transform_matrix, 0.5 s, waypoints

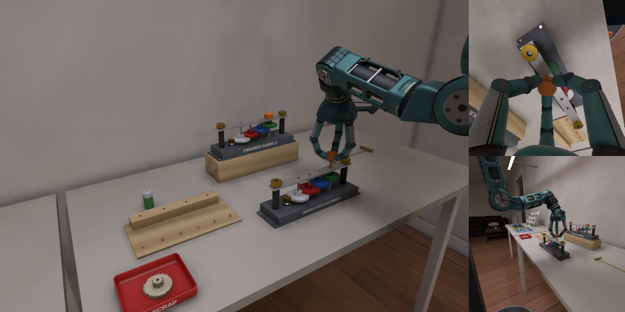R 407 -5 930, 0 1 -100, -56 83 1, 21, tips 0 -18 151, 16 9 150, -18 10 151. Base. Camera -151 546 1257, 83 -39 -40, -44 -90 -3
matrix: -0.828 -0.561 -0.002 0.407 -0.561 0.828 0.009 -0.005 -0.004 0.008 -1.000 0.930; gripper: 0.021; thumb: 0.000 -0.018 0.151; index: 0.016 0.009 0.150; middle: -0.018 0.010 0.151
base: 0.000 0.000 0.000

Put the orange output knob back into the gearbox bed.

matrix: -0.828 -0.561 -0.001 0.407 -0.561 0.828 0.009 -0.005 -0.004 0.008 -1.000 0.923; gripper: 0.006; thumb: -0.001 0.005 0.137; index: -0.016 -0.002 0.129; middle: 0.017 -0.011 0.121
